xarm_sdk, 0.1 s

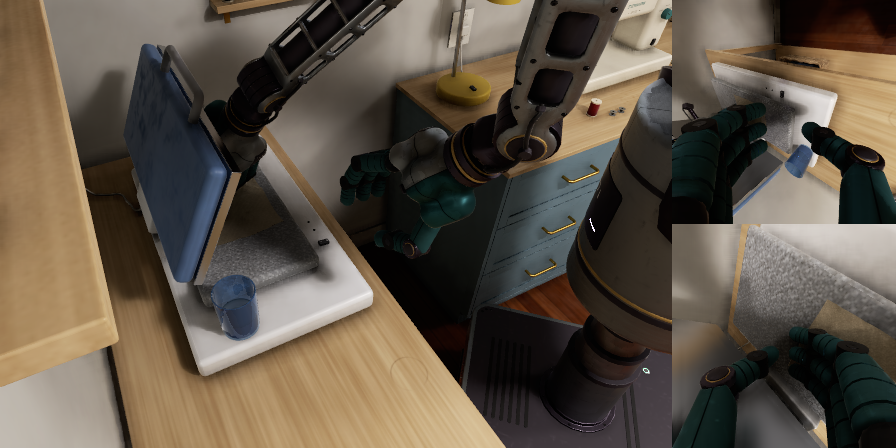R 1013 78 915, 58 -16 -80, -77 21 -60, 16, tips 0 -23 232, 37 21 235, 0 21 234, -37 21 234. L 581 207 1015, 58 -22 -79, -58 57 -58, 60, tips 0 46 232, 37 -42 235, 0 -43 234, -37 -43 234. Camera 441 861 1625, 23 -69 -69, -95 -31 -1
right.set_servo_cartesian([1013.4, 78.0, 914.7, -143.4, 0.0, -105.1])
right.set_gripper_position(68)
right.move_thumb(0.0, -23.5, 231.9)
right.move_index(36.8, 21.1, 234.6)
right.move_middle(0.0, 20.9, 234.4)
right.move_ring(-36.8, 20.6, 234.4)
left.set_servo_cartesian([580.5, 207.3, 1015.4, -143.4, 12.0, -126.1])
left.set_gripper_position(255)
left.move_thumb(0.0, 45.9, 232.2)
left.move_index(36.8, -42.4, 234.7)
left.move_middle(0.0, -42.9, 234.3)
left.move_ring(-36.8, -43.0, 234.4)

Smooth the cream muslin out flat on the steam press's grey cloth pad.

right.set_servo_cartesian([1015.4, 75.9, 915.4, -143.3, 0.0, -105.1])
right.move_thumb(0.0, -23.9, 232.1)
right.move_index(36.9, 21.4, 234.7)
right.move_middle(0.0, 20.5, 234.5)
right.move_ring(-36.9, 20.5, 234.4)
left.set_servo_cartesian([580.6, 207.2, 1015.4, -143.4, 12.0, -126.1])
left.set_gripper_position(257)
left.move_thumb(0.0, 46.1, 232.1)
left.move_index(36.9, -43.2, 234.4)
left.move_middle(0.0, -42.3, 234.3)
left.move_ring(-36.9, -43.1, 234.3)
